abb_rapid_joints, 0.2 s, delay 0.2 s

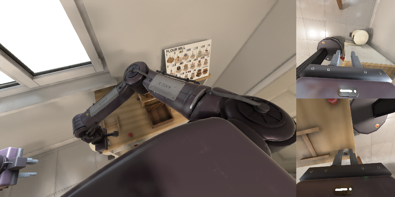R joints 77 -9 -117 77 -63 -8 105, 362 96 25, 0 0 -100, -95 31 0, 22. L joints 119 79 -126 124 -81 0 33, 365 341 211, 1 0 -100, 98 -17 1, 35. Torso joints 864. Base. Head -33 56. Camera 115 -34 713, 47 -30 -83, -54 -84 0
T_ROB_R: MoveAbsJ [76.7,-8.9,-116.5,77.2,-63.4,-7.6,105.3], vmax, fine, tool0;
T_ROB_R: g_MoveTo 22.4;
T_ROB_L: MoveAbsJ [119.5,79.0,-126.0,124.1,-80.9,0.1,33.5], vmax, fine, tool0;
T_ROB_L: g_MoveTo 34.6;
Set_torso [864.3];
Set_base [0.0,0.0,0.0];
Set_head [-32.7,56.0];

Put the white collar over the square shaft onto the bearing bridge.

T_ROB_R: MoveAbsJ [82.4,4.2,-110.9,89.8,-68.5,-7.6,113.1], vmax, fine, tool0;
T_ROB_R: g_MoveTo 10.8;
